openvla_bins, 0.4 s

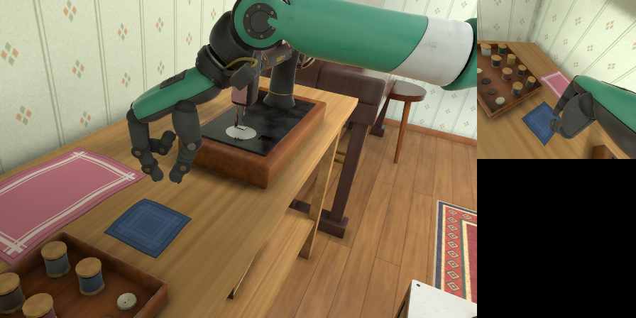R -115 18 564, -8 87 49, -99 -11 5, 1, tips 22 41 152, 25 69 154, 9 54 92. Camera 424, 8 -86 -50

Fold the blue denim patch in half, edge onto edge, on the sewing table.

122 151 136 123 177 157 0 127 122 131 126 140 132 128 128 130
